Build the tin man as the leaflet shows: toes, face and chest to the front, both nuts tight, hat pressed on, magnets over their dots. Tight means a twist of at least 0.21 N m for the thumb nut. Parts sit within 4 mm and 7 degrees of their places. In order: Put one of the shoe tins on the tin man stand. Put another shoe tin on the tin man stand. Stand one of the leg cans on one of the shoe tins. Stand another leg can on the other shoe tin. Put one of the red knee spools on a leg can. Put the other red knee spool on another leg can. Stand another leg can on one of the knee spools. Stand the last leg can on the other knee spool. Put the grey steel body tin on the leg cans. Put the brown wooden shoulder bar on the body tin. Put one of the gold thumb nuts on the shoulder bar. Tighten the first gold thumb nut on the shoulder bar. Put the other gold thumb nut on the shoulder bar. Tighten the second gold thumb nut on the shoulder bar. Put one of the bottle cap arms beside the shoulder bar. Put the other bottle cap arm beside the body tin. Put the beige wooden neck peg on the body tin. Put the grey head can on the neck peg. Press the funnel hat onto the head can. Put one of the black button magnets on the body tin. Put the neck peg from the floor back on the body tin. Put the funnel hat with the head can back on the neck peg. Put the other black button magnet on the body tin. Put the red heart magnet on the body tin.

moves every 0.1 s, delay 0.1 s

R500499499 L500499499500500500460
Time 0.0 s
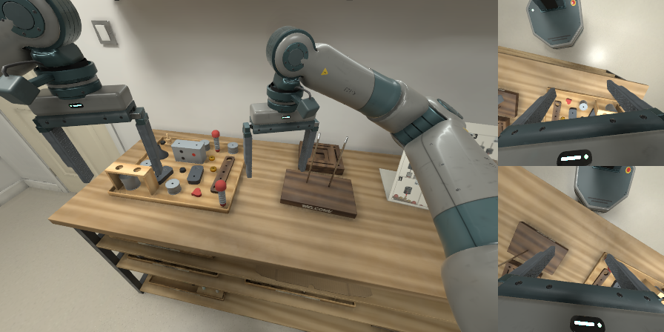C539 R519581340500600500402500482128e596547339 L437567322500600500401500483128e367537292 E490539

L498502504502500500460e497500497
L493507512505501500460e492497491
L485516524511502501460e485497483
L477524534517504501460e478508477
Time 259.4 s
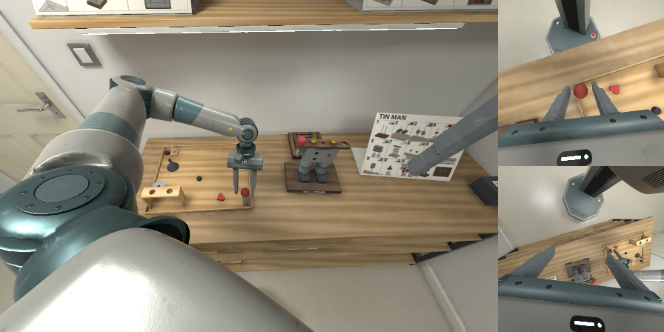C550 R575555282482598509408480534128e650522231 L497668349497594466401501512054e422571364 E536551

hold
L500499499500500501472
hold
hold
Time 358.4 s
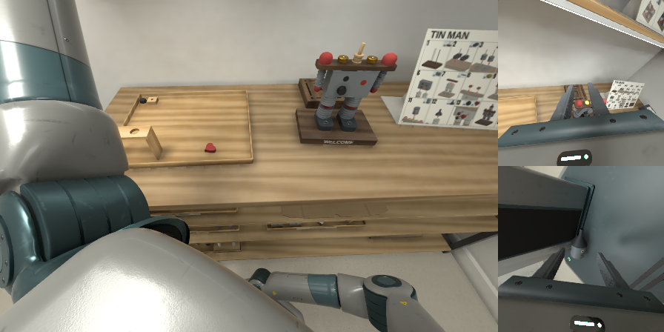C550 R500724222488570429533570563079e578634253 L528494376543548576586454480035e425490350 E536551

R481510496500503501500
hold
hold
hold
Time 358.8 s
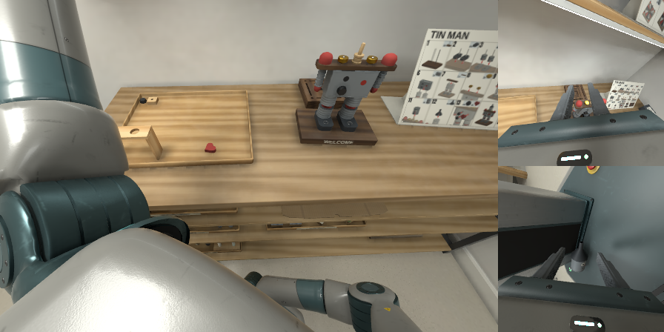C550 R493728221486569429535571561079e574636251 L528494376543548576586454480035e425490350 E536551

R500500500
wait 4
R500500501
hold
hold
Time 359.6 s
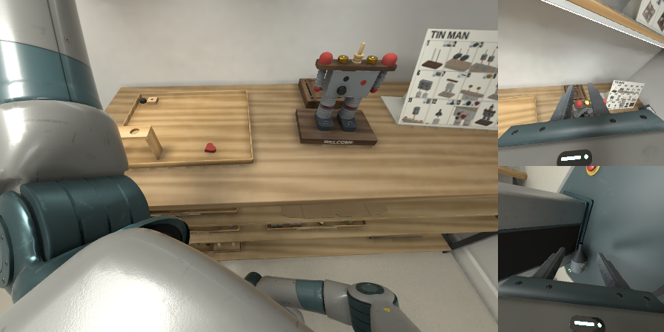C550 R493728221485569429535571562079e574636251 L528494376543548576586454480035e425490350 E536551

hold
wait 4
R499505494499500501460
R498510490498500502460
R497514485497499502460
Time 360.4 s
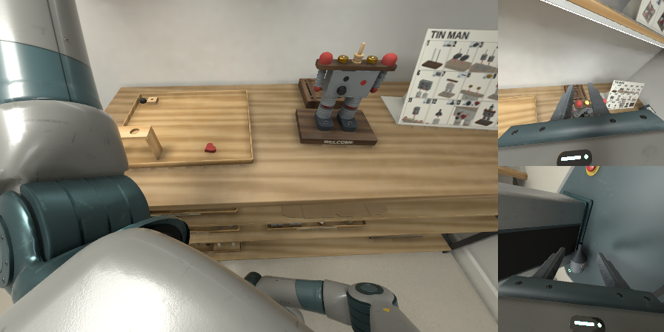C550 R493729220485568428534571561049e573637250 L528494376543548576586454480035e425490350 E536551

R496514484498499503474
R497512486498499502500
R498509490
R499505494499500501500
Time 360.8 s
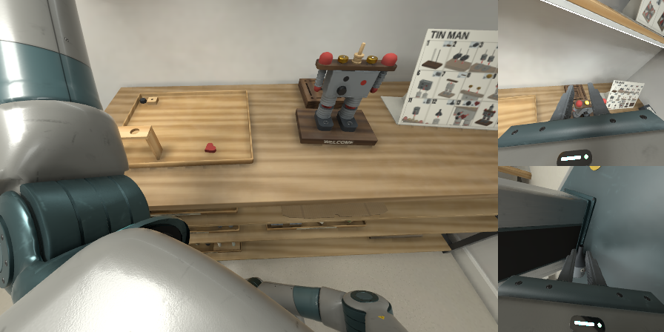C550 R492733216484566426532574559023e570640247 L528494376543548576586454480035e425490350 E536551

R499502497
hold
R500500499
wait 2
R499503496
R498506492e496505491
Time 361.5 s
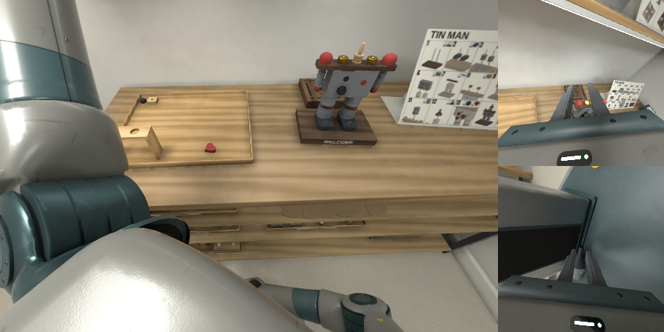C550 R492734215484565426532574559023e570640246 L528494376543548576586454480035e425490350 E536551

R497510489e495508485
R497511487e494510482
R497512486
R497511487
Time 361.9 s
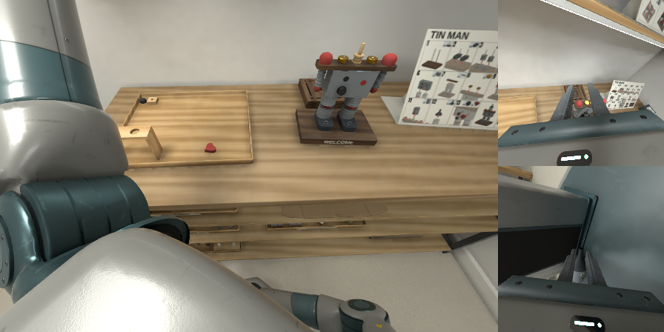C550 R491737212484565426531574559023e568643241 L528494376543548576586454480035e425490350 E536551

R497510489
R498508491
R499505494
hold
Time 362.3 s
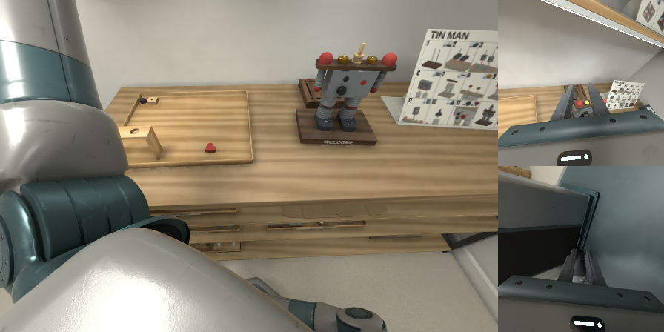C550 R490740209484565426532574559023e566645239 L528494376543548576586454480035e425490350 E536551

R500501499
hold
R500500499501500500484
hold
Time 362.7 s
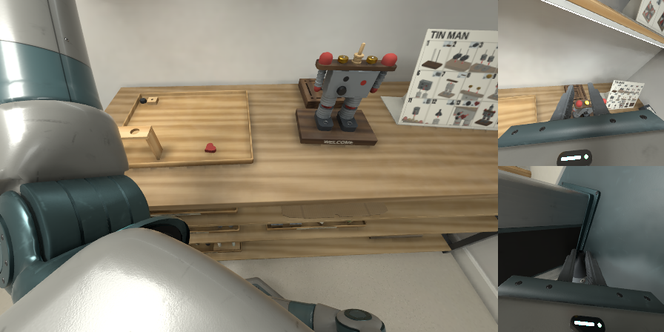C550 R490741208484565426532574559018e566645238 L528494376543548576586454480035e425490350 E536551

hold
R500500500500500500500
hold
hold
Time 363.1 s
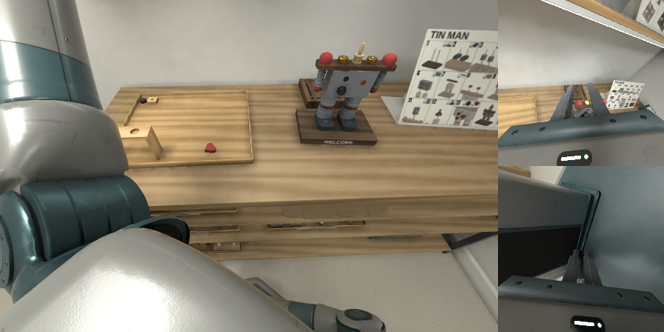C550 R490741208484565426532574559012e566645238 L528494376543548576586454480035e425490350 E536551

hold
R503495504
R506491508
R509486512
R509484513
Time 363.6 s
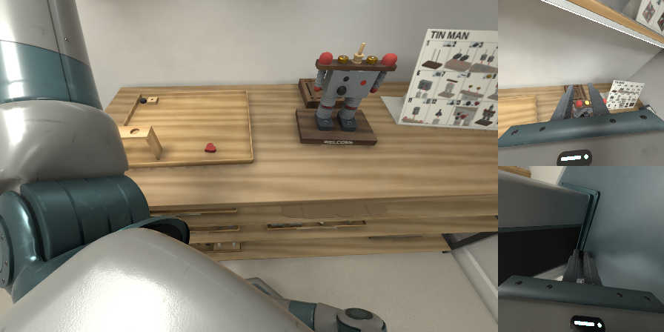C550 R491739210484566427532574559012e569644240 L528494376543548576586454480035e425490350 E536551

R509484513
R509484513
R507486511
R506489509
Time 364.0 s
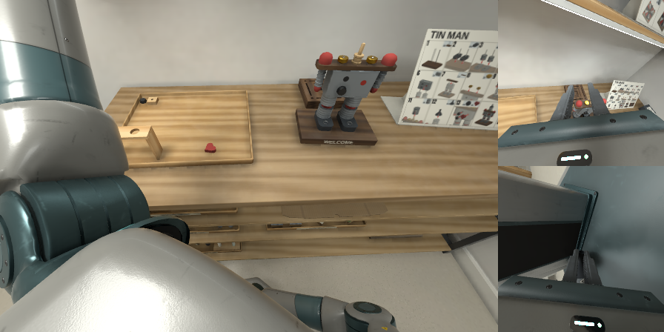C550 R494734214484566427532574559012e573641243 L528494376543548576586454480035e425490350 E536551

R504493505
hold
hold
hold
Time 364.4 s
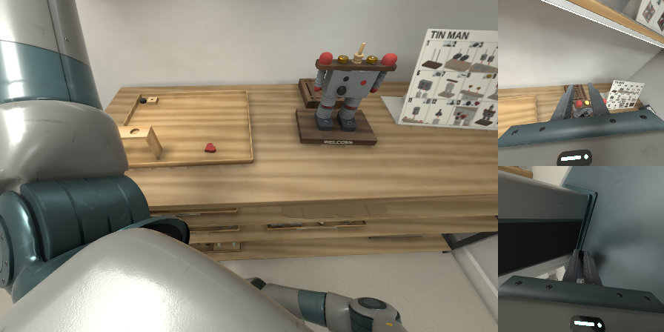C550 R495732216484566426531574559012e574641244 L528494376543548576586454480035e425490350 E536551

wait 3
R505493507501500501500
R511484515502501502500
R519470526504502503500
R525459534506503504500
